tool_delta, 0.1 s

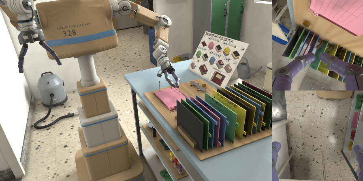R -420 286 852, 0 100 0, 94 0 34, 126, tips 0 -74 146, 0 74 147. L 159 550 1089, 26 55 -79, 73 42 53, 7, tips 0 12 146, 0 -12 147. Base. Camera 679, -5 46 89, 99 10 0

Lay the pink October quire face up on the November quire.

R500500500500500500500 L482486562498506527499t500500500i500500500 B500500500
